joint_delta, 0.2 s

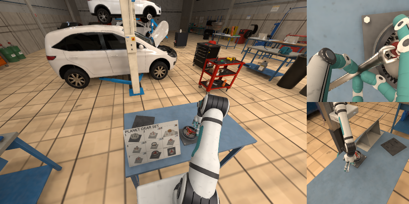R joints 37 54 79 -11 55 -61, 517 -390 78, -20 -4 -98, 84 51 -19, 10, tips 0 -13 133, 89 -29 145, 7 11 133, -8 11 132, -89 -29 145. Torso joints 805. Base. Camera 27 165 883, 76 -18 -63, -23 -97 0

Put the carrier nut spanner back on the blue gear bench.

R500503500499496501490t500509492i500500500m502495499r500496498l499499499 B500500500
